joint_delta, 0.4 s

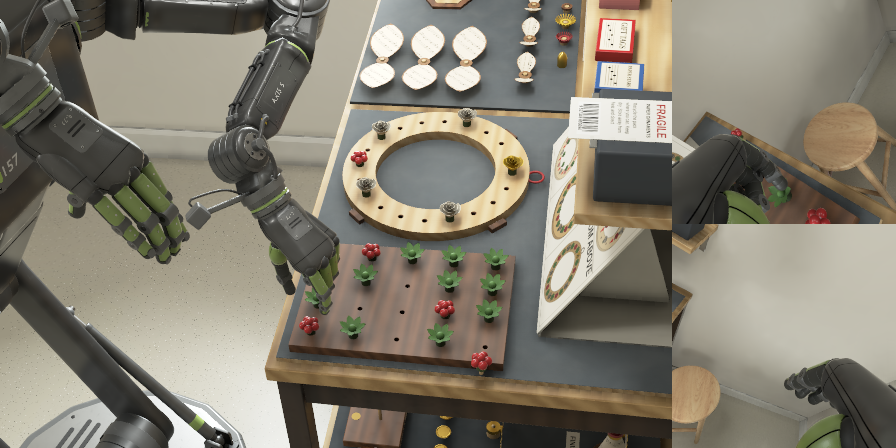R joints 106 45 -51 103 -101 115 -130, 447 -230 499, 0 0 -100, 100 0 0, 96, tips 15 -12 123, 21 106 124, 4 106 125, -13 107 122, -28 104 102. L joints 73 38 -95 119 33 -70 75, 447 65 96, 2 -1 -100, -96 28 -2, 31, tips 15 -15 124, 15 -79 126, 6 -43 74, -10 -40 66, -21 -39 60. Torso joints 452. Base. Camera 1036 -837 1217, -37 63 -68, 90 43 -9

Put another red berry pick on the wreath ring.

R500500500500500500500500 L498493502496498499502501t500500500i500500500m500500499r500500499l500500500 B500500500
